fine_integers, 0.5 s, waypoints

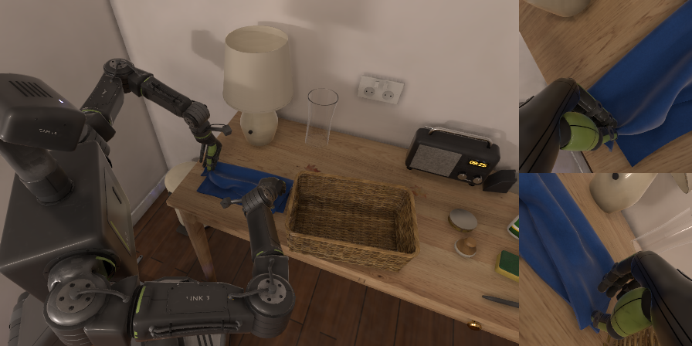R 513 80 41, 31 5 -95, 41 89 18, 26, tips 15 27 124, 21 67 126, 4 67 126, -13 68 121, -27 70 109. L 362 283 66, -33 -34 -88, -62 -62 48, 0, tips 15 -39 126, 21 -51 126, 3 -49 125, -12 -47 121, -28 -49 109. Camera 263 -506 863, 23 64 -73, 93 -36 -3
51256,7995,4125,6450,27725,1784,2554,1475,2659,12417,2103,6707,12565,432,6717,12555,-1297,6803,12117,-2736,6999,10917,36153,28326,6597,24626,-10205,-2517,0,1519,-3905,12577,2142,-5140,12598,329,-4867,12522,-1233,-4721,12149,-2800,-4877,10911

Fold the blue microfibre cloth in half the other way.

51260,8081,3208,6461,27703,1826,2561,1488,2653,12414,2098,6678,12574,433,6711,12558,-1299,6799,12120,-2743,6983,10916,36156,28366,6604,24677,-10227,-2501,0,2097,-8440,9970,1845,-2631,11308,541,-3845,11929,-1233,-4726,12153,-2782,-4913,10909
